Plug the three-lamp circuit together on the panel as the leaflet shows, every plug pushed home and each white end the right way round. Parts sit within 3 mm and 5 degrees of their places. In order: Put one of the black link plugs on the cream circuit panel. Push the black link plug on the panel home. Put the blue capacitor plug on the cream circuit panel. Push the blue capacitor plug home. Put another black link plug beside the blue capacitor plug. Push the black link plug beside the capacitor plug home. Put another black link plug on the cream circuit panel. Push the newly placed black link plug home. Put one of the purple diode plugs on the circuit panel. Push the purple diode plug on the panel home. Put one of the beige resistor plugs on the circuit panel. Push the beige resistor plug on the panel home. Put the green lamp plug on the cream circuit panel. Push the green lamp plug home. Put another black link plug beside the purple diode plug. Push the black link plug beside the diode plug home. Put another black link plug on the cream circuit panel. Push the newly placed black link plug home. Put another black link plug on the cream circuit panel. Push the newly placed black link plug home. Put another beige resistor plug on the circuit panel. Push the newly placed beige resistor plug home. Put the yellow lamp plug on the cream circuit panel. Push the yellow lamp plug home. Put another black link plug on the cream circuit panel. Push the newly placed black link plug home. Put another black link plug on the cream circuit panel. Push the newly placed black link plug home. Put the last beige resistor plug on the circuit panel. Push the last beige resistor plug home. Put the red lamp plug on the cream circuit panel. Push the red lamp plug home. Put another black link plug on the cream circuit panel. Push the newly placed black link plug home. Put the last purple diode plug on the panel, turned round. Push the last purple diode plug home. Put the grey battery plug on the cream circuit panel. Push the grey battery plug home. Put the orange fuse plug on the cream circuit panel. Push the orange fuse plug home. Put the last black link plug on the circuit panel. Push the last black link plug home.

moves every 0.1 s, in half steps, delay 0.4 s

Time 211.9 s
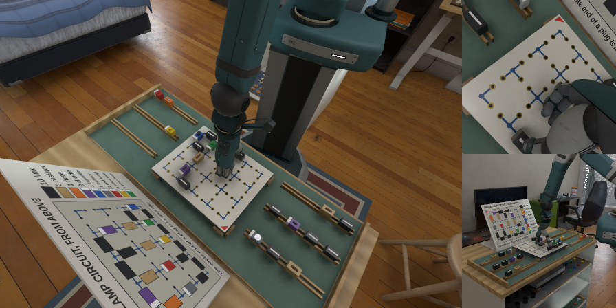C556 R512633338534580550455560434024t515537624i523575599m505577605e525495364

Rt504522492
Rt505524491
Rt505524490
Rt504523491
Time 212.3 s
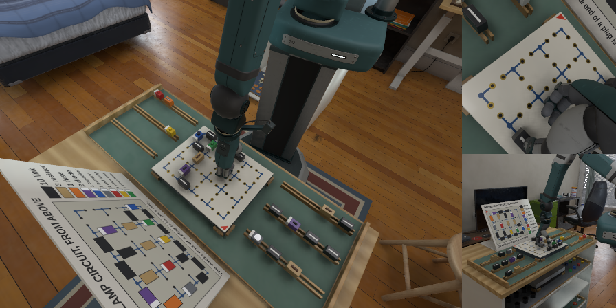C556 R512634338534579550455561434022t515539624i523575599m505577605e525496363

Rt504521492
Rt501504499
Rt500499500
R500516498t500496500
R500508500t499496500
R500500502
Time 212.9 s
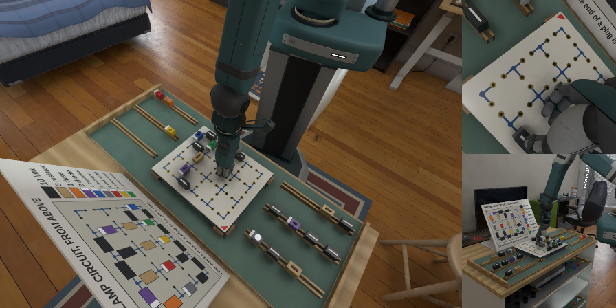C556 R512634338534579550455561434020t515541625i523575599m505577605e525496363

R500490502
R500482500t498499500
R504482500t497500500
R508484497
